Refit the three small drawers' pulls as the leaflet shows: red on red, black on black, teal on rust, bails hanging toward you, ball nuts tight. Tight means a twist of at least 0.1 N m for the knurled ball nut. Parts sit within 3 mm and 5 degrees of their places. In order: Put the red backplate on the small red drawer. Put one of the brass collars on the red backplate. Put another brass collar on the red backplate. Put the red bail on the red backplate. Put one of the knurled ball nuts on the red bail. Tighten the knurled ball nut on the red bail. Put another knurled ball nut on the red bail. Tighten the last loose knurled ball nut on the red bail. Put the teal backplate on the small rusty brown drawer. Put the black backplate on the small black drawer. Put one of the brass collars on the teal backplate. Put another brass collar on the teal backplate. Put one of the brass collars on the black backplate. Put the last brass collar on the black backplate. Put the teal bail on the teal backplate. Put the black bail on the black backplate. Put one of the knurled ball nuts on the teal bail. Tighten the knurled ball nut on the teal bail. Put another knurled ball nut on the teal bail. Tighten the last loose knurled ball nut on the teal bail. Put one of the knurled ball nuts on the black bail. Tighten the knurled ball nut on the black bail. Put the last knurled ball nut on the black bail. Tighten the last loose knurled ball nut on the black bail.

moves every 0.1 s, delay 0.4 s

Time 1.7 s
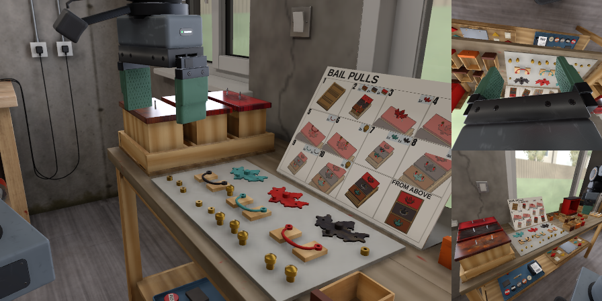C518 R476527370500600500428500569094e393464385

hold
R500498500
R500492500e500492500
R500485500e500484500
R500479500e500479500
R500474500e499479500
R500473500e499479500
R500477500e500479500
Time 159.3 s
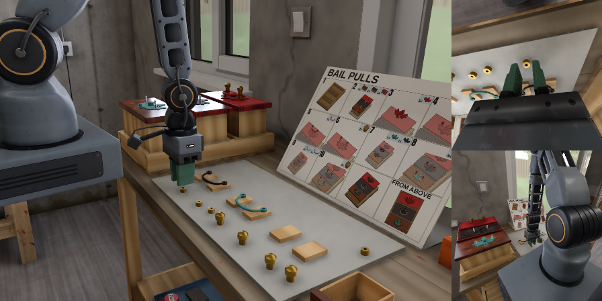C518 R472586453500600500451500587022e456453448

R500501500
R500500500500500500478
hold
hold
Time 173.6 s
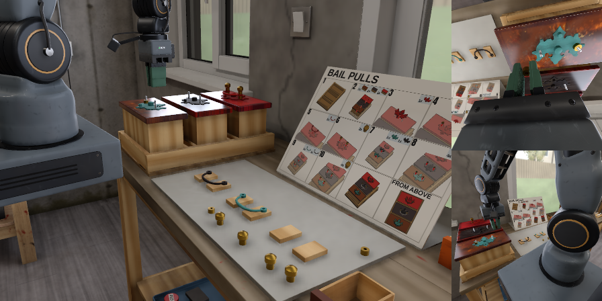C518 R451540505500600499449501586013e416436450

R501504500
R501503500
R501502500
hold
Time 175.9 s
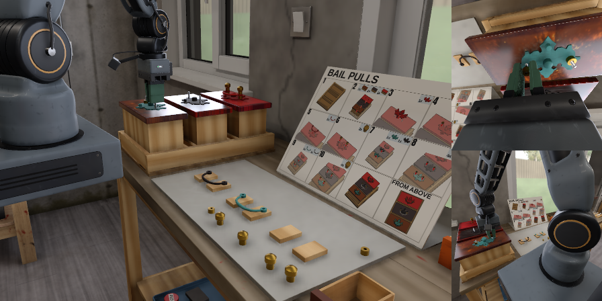C518 R449552510500600500449500586013e421439460

R500505500
R500504500
hold
hold
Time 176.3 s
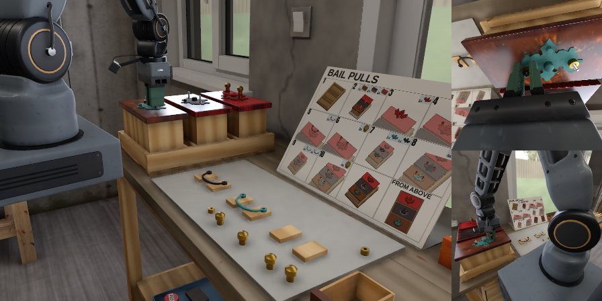C518 R449554510500600500449500586013e421440462

R500500500500500500515
R500500500500500500508
hold
hold
hold
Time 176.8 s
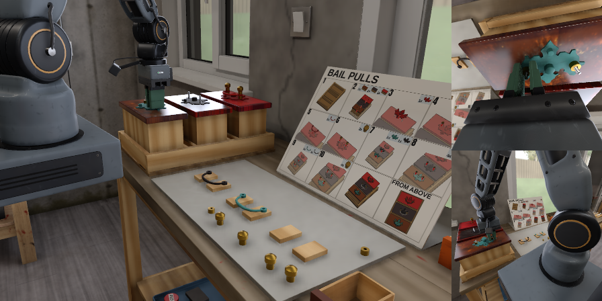C518 R449555510500600500449500586013e422441463

R500496500
R501490500
R501480498
R503474493
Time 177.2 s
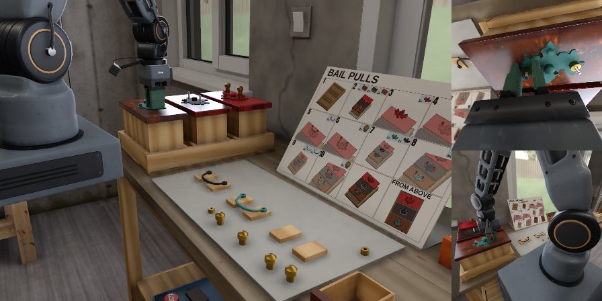C518 R449555510500600500449500586021e422441463

R509474483500501500504
R515479471
R522487457
R526495447500500500497
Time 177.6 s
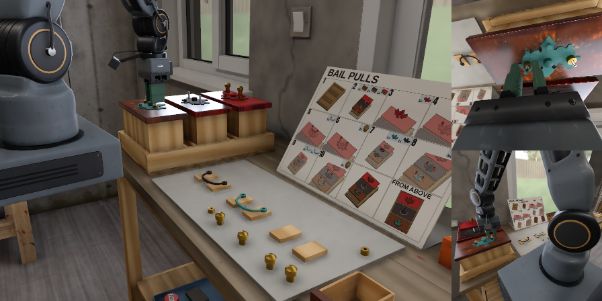C518 R449551510500600500449500586021e420439460

R528501443
R529505442500501499500
R528513444499501499507
R527521444
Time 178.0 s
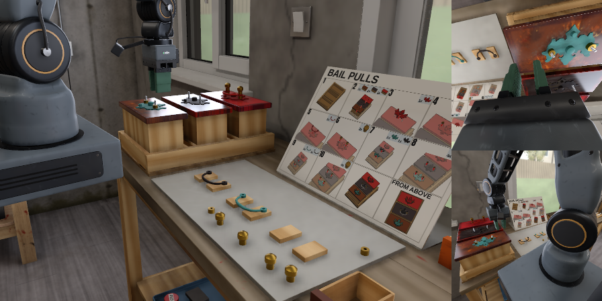C518 R455542499500600500449500586025e417435448

R526528447
R525532448
R526535450499501499500
R527536450
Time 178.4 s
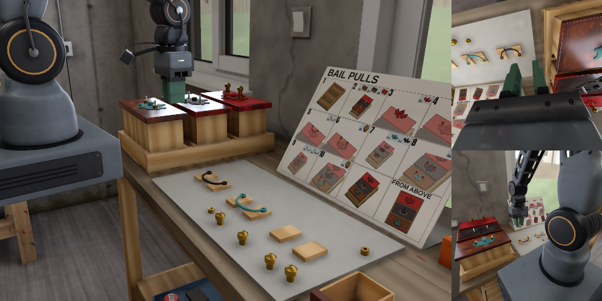C518 R466544475500600501450499587022e416434441

R526535450
R525535450499501500500
R521535458
R517535467
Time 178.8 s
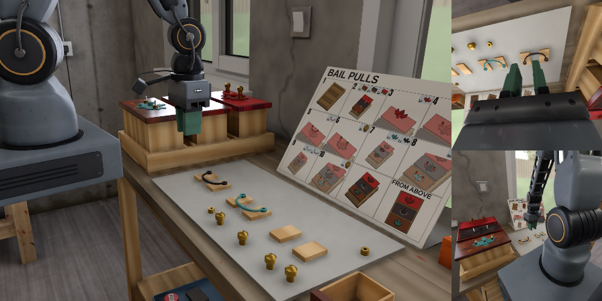C518 R478558451500600501451499587022e429437440

R511531479
R505525489
R501516497
R500508500
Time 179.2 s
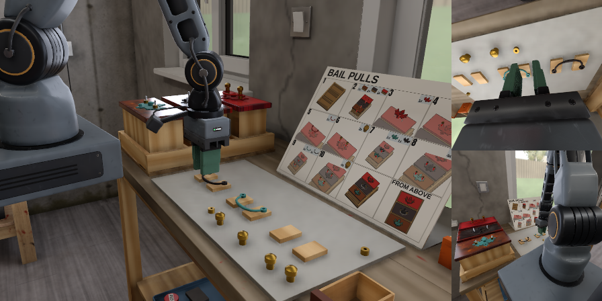C518 R487573432499600500452499588022e448446434

hold
R500501500
hold
hold
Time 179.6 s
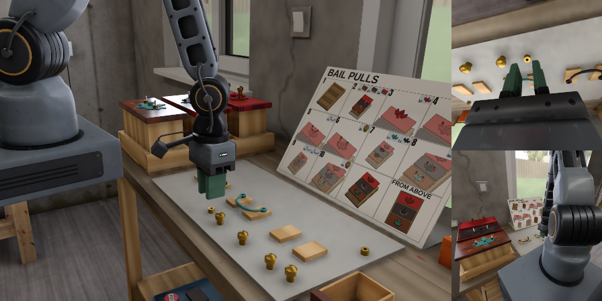C518 R489582428500600500452500588022e457453430

R500503500
R500506500
R500511500
R499515501
R499516501
R501514500
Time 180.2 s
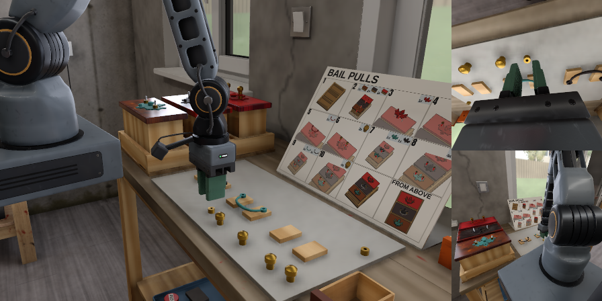C518 R489582428500600500452500588022e458453430

R500510500
R500506500
R500502500
hold
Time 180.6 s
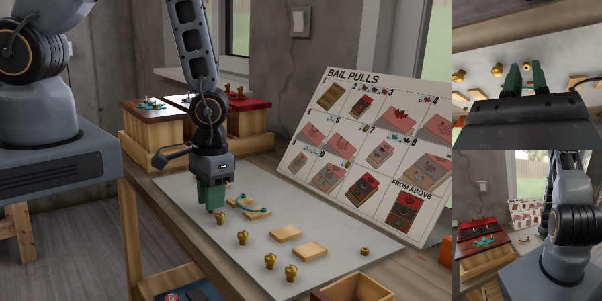C518 R488587428500600500452500588022e462457430

R500500500500500500478
hold
hold
hold
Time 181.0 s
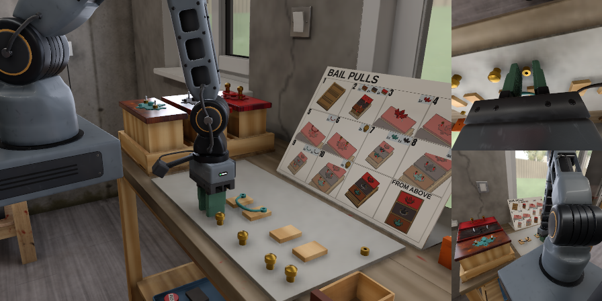C518 R488591428500600500452500588022e464460430

hold
hold
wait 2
R500496500
R500491501
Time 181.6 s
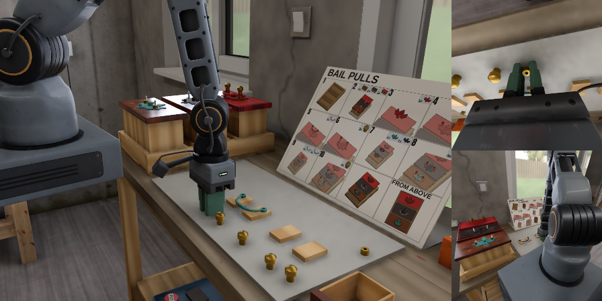C518 R488591428500600500452500588013e464460430

R499482504
R498473510
R496465521
R494461533
R492460544
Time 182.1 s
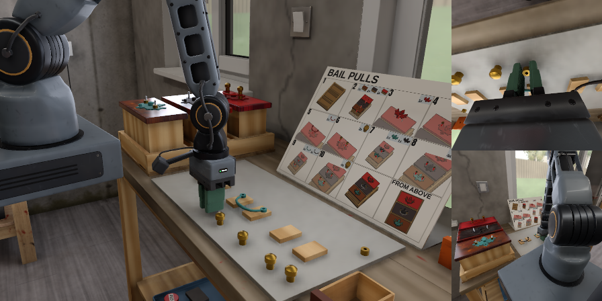C518 R488588428500600500452500588013e463458430

R490461549501499500500
R490461551
R490462552
R491462552
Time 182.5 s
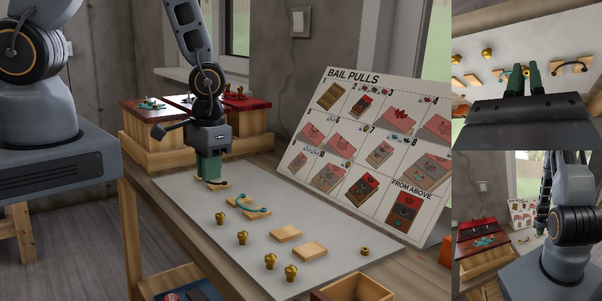C518 R487574439500600499452501588013e452449436

R491461554500499501500
R491463555
R490468556
R490476558
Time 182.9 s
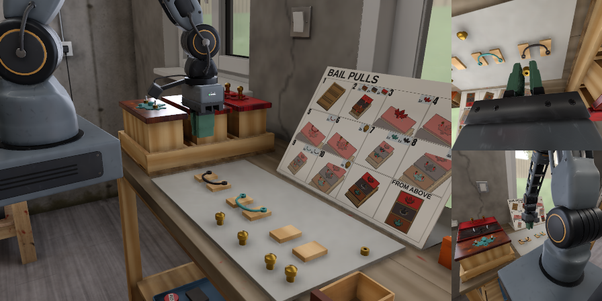C518 R483557460501600500451501587013e436440443

R490482562
R489490564
R488496566501499500500
R487499565
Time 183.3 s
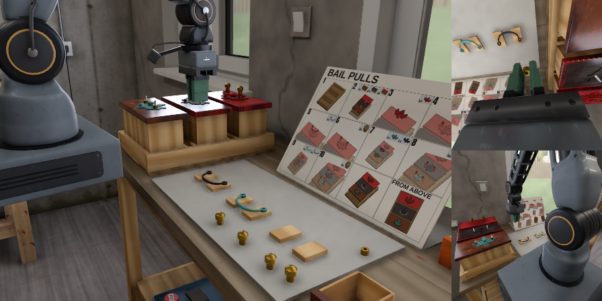C518 R479543482500600499450501587013e426437447

R486499566
R487499564
R490501560
R492505551501499501500
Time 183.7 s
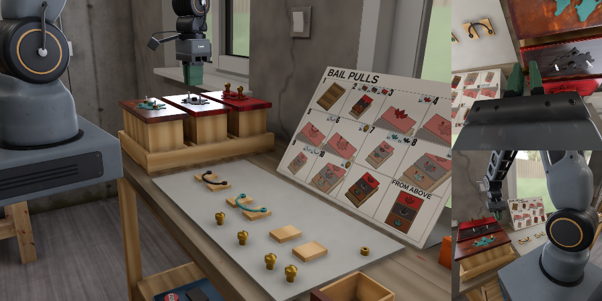C518 R475539509500600499450501586013e427440456

R494510539
R496513524
R498513512
R500511505
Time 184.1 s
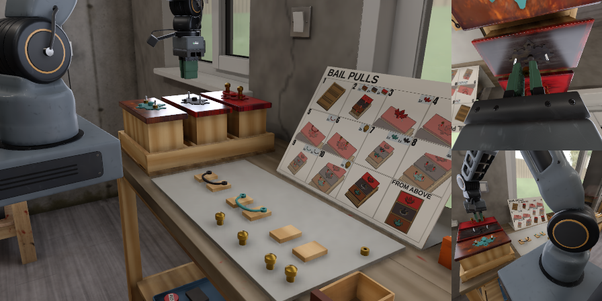C518 R470539534500600499449501586013e430447471

R501508502
R501505501
R500504500
R500503500
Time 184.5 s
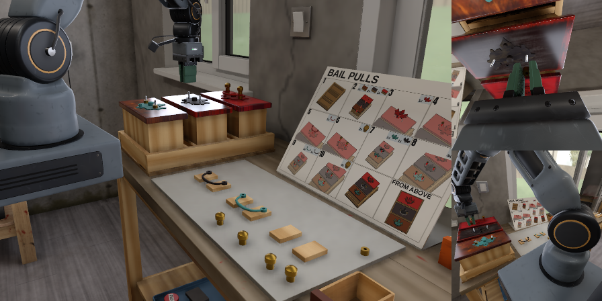C518 R469543543500600500449500586013e431453479

hold
hold
hold
R500501499
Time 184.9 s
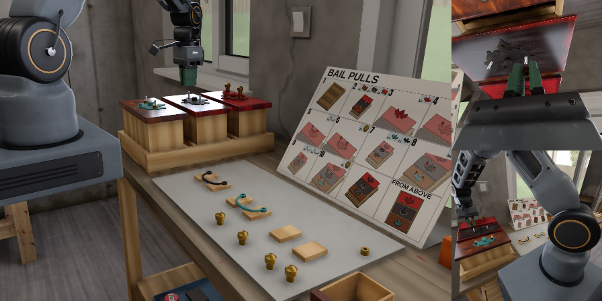C518 R469545544500600500449500586013e432454480

R501503499
R501505499
R501505499
R500505499
R500505499
R500506499
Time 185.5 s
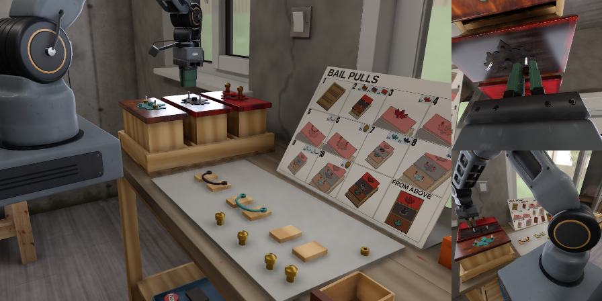C518 R469546543500600500449500586013e432454480

R500506500
R500506500
R500506499
R501506499
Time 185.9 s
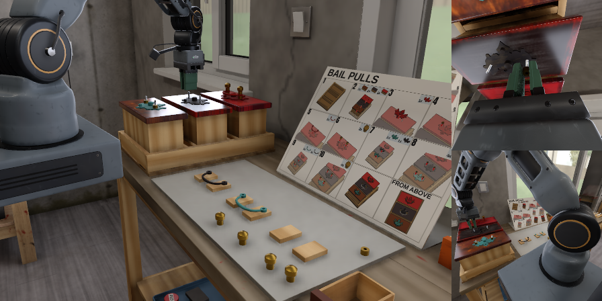C518 R469548543500600500449500586013e433455481

R501505499
R501506500
R501506500500500499500
R500506500
